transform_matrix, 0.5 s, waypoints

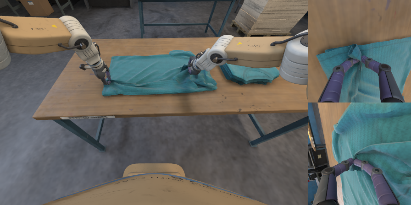R 674 -212 42, 70 2 -72, -72 -2 -70, 0, tips 0 -22 145, 0 -8 142. L 583 253 32, 30 1 -95, 95 2 30, 0, tips 0 10 145, 0 -6 147. Base. Head 0 54. Camera 104 0 485, 58 0 -81, 0 -100 0
right matrix: 0.025 -0.717 0.697 0.674 -1.000 -0.020 0.016 -0.212 0.002 -0.697 -0.717 0.042; gripper: 0.000; thumb: 0.000 -0.022 0.145; index: 0.000 -0.008 0.142
left matrix: -0.024 0.953 0.303 0.583 1.000 0.023 0.006 0.253 -0.001 0.303 -0.953 0.032; gripper: 0.000; thumb: 0.000 0.010 0.145; index: 0.000 -0.006 0.147
base: 0.000 0.000 0.000
head: -0.002 0.941

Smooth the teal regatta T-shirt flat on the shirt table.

right matrix: 0.027 -0.714 0.700 0.674 -1.000 -0.021 0.018 -0.213 0.002 -0.700 -0.714 0.041; thumb: 0.000 -0.009 0.140; index: 0.000 -0.013 0.137
left matrix: -0.024 0.952 0.304 0.583 1.000 0.023 0.006 0.253 -0.001 0.304 -0.953 0.031; thumb: 0.000 -0.002 0.139; index: 0.000 0.012 0.136
head: -0.003 0.941
